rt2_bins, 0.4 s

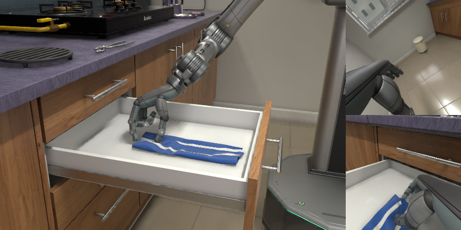R 496 -630 592, 42 4 -91, 22 -97 6, 29, tips 16 22 149, 18 86 149, 7 52 88, -11 48 79, -25 47 71. L 729 265 913, 0 0 -100, -100 0 0, 114, tips 18 13 147, 25 -124 148, 5 -125 149, -15 -125 145, -33 -123 122. Camera 1328 -280 998, -89 -29 -35, -31 95 1

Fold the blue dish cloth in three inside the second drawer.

0 130 145 139 133 145 98 175 129 125 128 128 135 128 128 128 128 128 128 128 128 128 128 128 128 128 128 128 128 0 128 128 128 128 128 128 128 128 128 128 128 128 128 128 128
